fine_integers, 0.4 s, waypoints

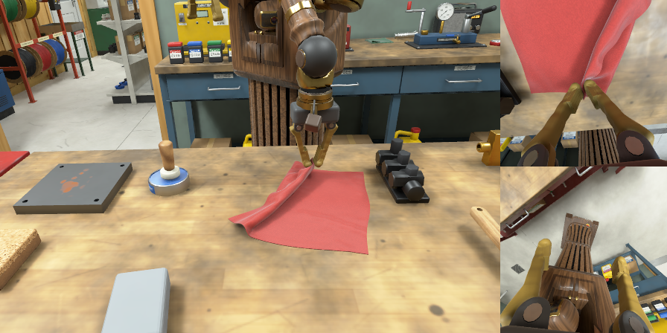R 364 20 297, 0 0 -100, 0 -100 0, 100. L 434 445 40, -1 0 -100, 78 -62 0, 5. Camera 967 849 382, -59 -66 -47, -73 68 -4
36432,1986,29652,31387,-5,-26,10000,43418,44530,4049,-28300,-13616,91,530

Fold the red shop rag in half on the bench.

36432,2007,29642,31393,-2,-10,10000,43391,44621,3941,-28302,-13614,83,403
